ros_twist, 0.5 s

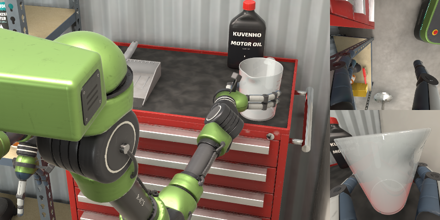R 808 -419 1034, 84 -53 -9, -54 -84 0, 103, tips 0 -59 146, 12 61 147, -12 60 147. L 600 221 694, 0 0 -100, -100 0 0, 126, tips 0 75 145, 12 -74 147, -12 -74 147. Camera -558 -512 1762, 83 22 -51, 25 -97 -1

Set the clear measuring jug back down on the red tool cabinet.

right_twist: {linear: {x: 0.000, y: 0.000, z: 0.000}, angular: {x: 0.00, y: 0.00, z: 0.00}}
right_gripper: {position: 0.119}
right_thumb: {thumb_x: 0.000, thumb_y: -0.090, thumb_z: 0.001}
right_index: {index_x: 0.000, index_y: 0.077, index_z: -0.002}
right_middle: {middle_x: 0.000, middle_y: 0.077, middle_z: -0.002}
left_twist: {linear: {x: 0.000, y: 0.000, z: 0.000}, angular: {x: 0.00, y: 0.00, z: 0.00}}
left_gripper: {position: 0.126}
left_thumb: {thumb_x: 0.000, thumb_y: 0.000, thumb_z: 0.000}
left_index: {index_x: 0.000, index_y: 0.000, index_z: 0.000}
left_middle: {middle_x: 0.000, middle_y: 0.000, middle_z: 0.000}
